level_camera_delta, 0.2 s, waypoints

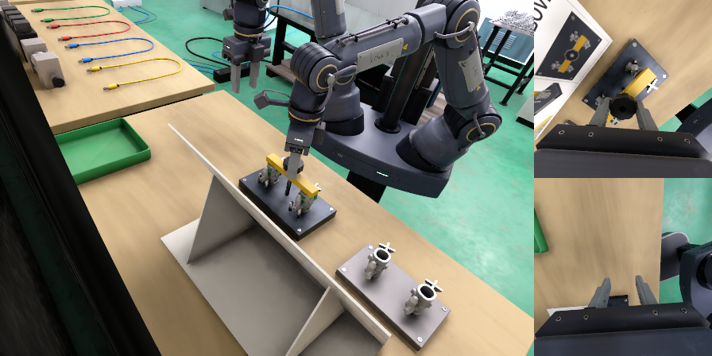R -11 402 793, 1 100 0, 76 0 65, 44. L 112 463 564, 0 100 0, 20 0 98, 44. Base. Camera 1425, 8 67 74, 99 -11 0

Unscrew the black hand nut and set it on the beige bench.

R500500500 L499501501500486500515 B500500500
